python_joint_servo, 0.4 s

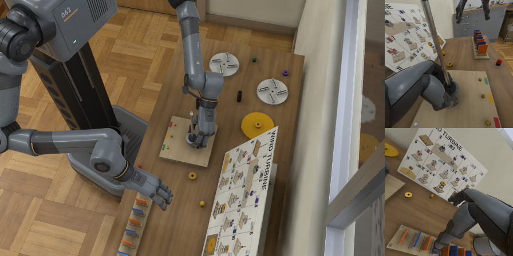R joints -1 42 -16 118 27 -63 22, 532 -277 157, 3 0 -100, 98 18 3, 96, tips 17 -13 122, 29 106 123, 6 107 125, -18 107 121. L joints 28 35 -55 92 65 -39 8, 503 1 42, -28 -34 -90, -75 66 -1, 40, tips 17 -18 123, 26 -75 124, 6 -74 124, -14 -43 57. Torso joints 757. Base. Camera 904 -566 1337, -29 40 -87, 84 55 -2
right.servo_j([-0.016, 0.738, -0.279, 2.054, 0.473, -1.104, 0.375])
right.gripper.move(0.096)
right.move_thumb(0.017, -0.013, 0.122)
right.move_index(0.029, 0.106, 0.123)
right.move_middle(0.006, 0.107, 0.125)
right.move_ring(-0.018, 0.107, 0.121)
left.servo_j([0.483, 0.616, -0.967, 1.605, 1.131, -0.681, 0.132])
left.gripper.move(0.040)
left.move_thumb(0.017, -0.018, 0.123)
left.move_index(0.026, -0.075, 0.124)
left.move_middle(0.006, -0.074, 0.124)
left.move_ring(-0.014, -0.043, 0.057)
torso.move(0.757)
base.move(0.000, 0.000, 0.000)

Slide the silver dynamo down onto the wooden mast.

right.servo_j([-0.016, 0.738, -0.279, 2.053, 0.474, -1.104, 0.375])
right.move_index(0.029, 0.106, 0.124)
left.servo_j([0.482, 0.611, -0.970, 1.595, 1.130, -0.676, 0.128])
left.gripper.move(0.047)
left.move_thumb(0.018, -0.014, 0.123)
left.move_index(0.026, -0.078, 0.124)
left.move_middle(0.006, -0.077, 0.124)
left.move_ring(-0.013, -0.043, 0.056)
